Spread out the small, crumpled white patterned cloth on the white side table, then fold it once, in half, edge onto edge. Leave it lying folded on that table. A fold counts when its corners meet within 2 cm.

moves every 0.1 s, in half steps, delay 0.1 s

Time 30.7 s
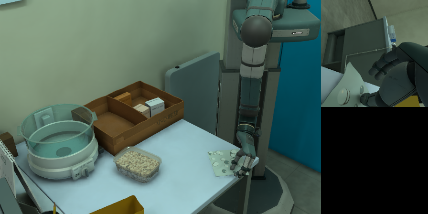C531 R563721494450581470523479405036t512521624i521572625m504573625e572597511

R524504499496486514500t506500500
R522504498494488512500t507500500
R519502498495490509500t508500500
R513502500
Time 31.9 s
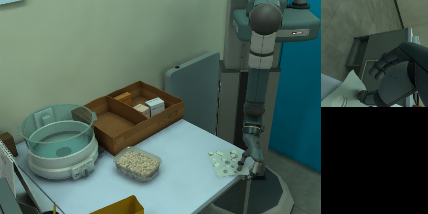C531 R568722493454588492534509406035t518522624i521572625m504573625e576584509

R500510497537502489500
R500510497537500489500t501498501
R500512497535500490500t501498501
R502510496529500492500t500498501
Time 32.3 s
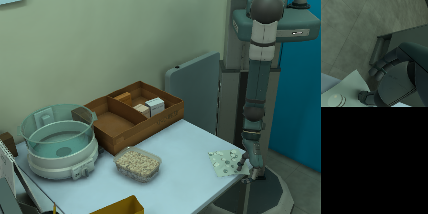C531 R568724493460590516535531411036t517521625i521572625m504573625e575578509

R502508499522500493500
R502506499512500496500
Rt500501500
hold
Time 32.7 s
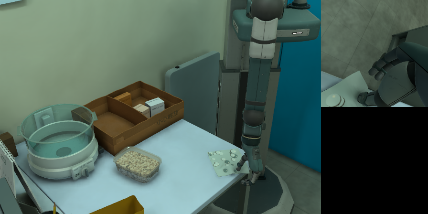C531 R568724493463589525536539415037t516520625i521572625m504573625e575577509

R502504499500500500500
hold
R502502499t500502499
Rt500496499i500506500m500506500
R502498496t499486499i500514500m500514500
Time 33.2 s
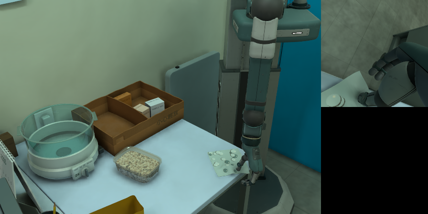C531 R568725493463589526536539415039t516519624i521573625m504574625e576578509

R502492496497502500500t499484499
R496488498493504501500t500490500
R490490500488508502500t500498500
R484494502486510501500
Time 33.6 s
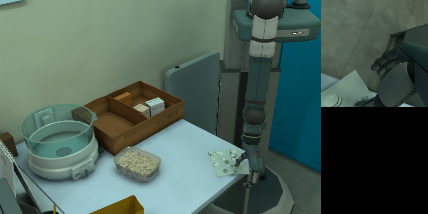C531 R567723492463590523533536413065t515506624i521586625m504586625e575576509

R481498502486512501500
R481500505486512501500
R481500505484512502500
R482504504487510503500
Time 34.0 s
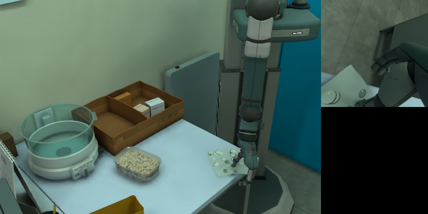C531 R563722493464592516525526407064t515507624i521586625m504586625e572577510

R487508500491506502500
R493510498
R497512500
hold
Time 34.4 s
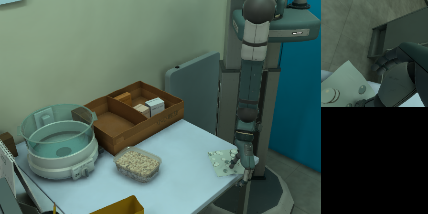C531 R562724492464592513522523405065t515506624i521586625m504586625e570580510

hold
Rt501501501
Rt501502501
Rt501509500i500494500m500494500
R506504501502498499500t501512500i500488500m500488500
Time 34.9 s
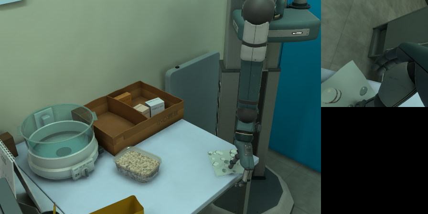C531 R561724493464592514522523405060t513508624i521583625m504583625e570580510

R510504500504496499500t501512500i500488500m500488500
R516504498509494498500t502505500i500498500m500499500
R518506496512492498500t504516499i500494499m500498499
R519506498512490498500t505527495i499486497m500494498
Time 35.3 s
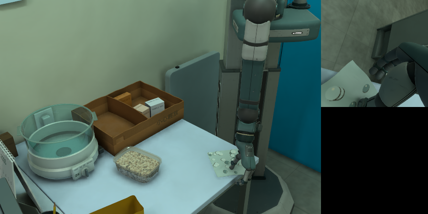C531 R563725493464591518526529408048t512513624i521575625m504577625e572579510

R519504498512490498500t506535492i499480495m500490497
R520506497512490498500t506533491i500483495m500490498
R519508495512490498500t506522494i500492498m500492499
R518508496509492498500t506510499i500500502m500496501
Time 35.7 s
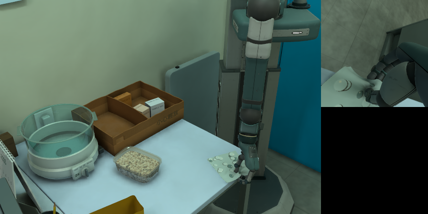C531 R566724493463590523533536413010t510535620i521554620m504565622e574578509

R514508499506496498500t505500502i500506504m500500502
R513508500504498499500t505494503i501509504m500502502
Ri501505502m500500501
R507506502m500499501
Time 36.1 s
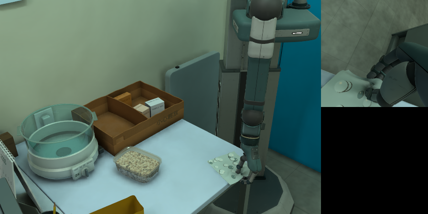C531 R567724493463589525535539415018t510530623i521562625m504565624e575577509

hold
Ri500501500
Rt504500501
Rt504502500i500499500
R501500504491498502500t505512498i499493499m500497499
R501494507482498506500t506523493i499486495m500493497
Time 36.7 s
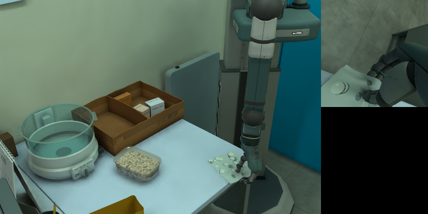C531 R567724493463589525535539415020t511528623i521562625m504564625e575577509

R502494509472496510500t506530489i499482493m500490496
R503496510466496512500t505525490i499486494m500492497
R502496512464494513500m500495499
R502496512466494515500t505519491i499487495m500496499
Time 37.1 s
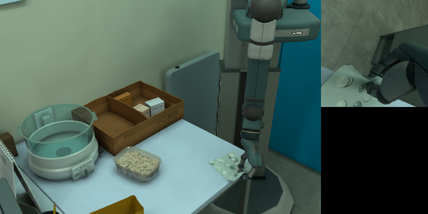C531 R567723494456590506535523409000t514542621i520554622m504555622e575580509

R500496513464494516500t505520491i500485494m500495499
R500496513464496516500m501495499
R502498512466496515500t505521490i500484493m501494498
R501500507470496514500t505522490i499483493
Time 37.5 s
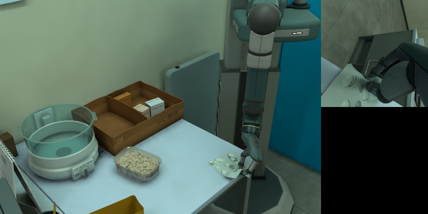C531 R566721496447583482537504407000t514543621i521554623m504553623e574590509

R501500504481498508500m500494498
Rt504519491i497485493m500495498
R500500500498500501500t505517493i502485494m500496499
Rt505511497i503490497m500498500
